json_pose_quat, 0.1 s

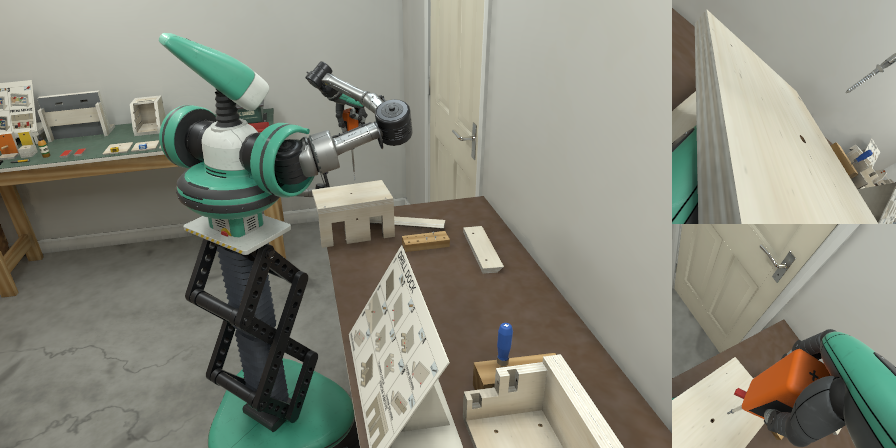R 423 -105 390, 2 2 -100, 93 -36 1, 36, tips 15 23 124, 22 73 125, 7 74 126, -10 43 56, -22 41 51. L 394 -122 103, -71 -71 -1, -71 71 -2, 13, tips 15 -30 124, 22 -58 126, 4 -58 125, -13 -58 122, -27 -57 109. Base. Camera -924 -1190 971, 66 58 -48, 63 -78 -8
{"right": {"position": [0.423, -0.105, 0.390], "rotation": [0.002, -0.823, -0.568, -0.011], "gripper": 0.036, "thumb": [0.015, 0.023, 0.124], "index": [0.022, 0.073, 0.125], "middle": [0.007, 0.074, 0.126], "ring": [-0.010, 0.043, 0.056], "little": [-0.022, 0.041, 0.051]}, "left": {"position": [0.394, -0.122, 0.103], "rotation": [0.649, 0.266, -0.658, 0.275], "gripper": 0.013, "thumb": [0.015, -0.030, 0.124], "index": [0.022, -0.058, 0.126], "middle": [0.004, -0.058, 0.125], "ring": [-0.013, -0.058, 0.122], "little": [-0.027, -0.057, 0.109]}, "base": [0.000, 0.000, 0.000]}

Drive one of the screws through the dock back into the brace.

{"right": {"position": [0.419, -0.093, 0.368], "rotation": [0.007, -0.820, -0.572, -0.010], "gripper": 0.021, "thumb": [0.017, 0.057, 0.111], "index": [0.021, 0.053, 0.119], "middle": [0.007, 0.058, 0.121], "ring": [-0.010, 0.042, 0.056], "little": [-0.021, 0.041, 0.052]}, "left": {"position": [0.393, -0.123, 0.105], "rotation": [0.648, 0.268, -0.659, 0.272], "gripper": 0.000, "thumb": [0.022, -0.068, 0.106], "index": [0.020, -0.041, 0.119], "middle": [0.005, -0.046, 0.119], "ring": [-0.012, -0.052, 0.120], "little": [-0.026, -0.054, 0.108]}}
